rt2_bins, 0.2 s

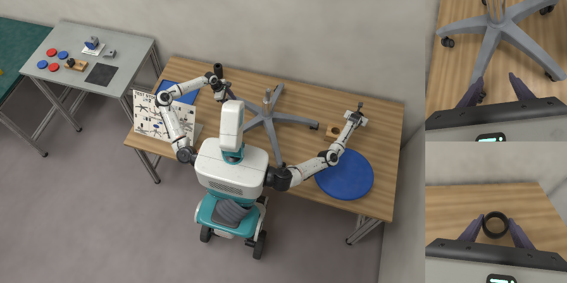R 724 -594 46, 66 -21 -72, -30 -95 0, 71. L 528 149 174, 9 -42 -90, -99 -11 -5, 74. Base. Camera -594 -252 1806, 44 23 -87, 31 -94 -9

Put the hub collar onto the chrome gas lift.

0 125 130 144 128 128 128 134 128 128 128 128 128 128 107 128 128 128
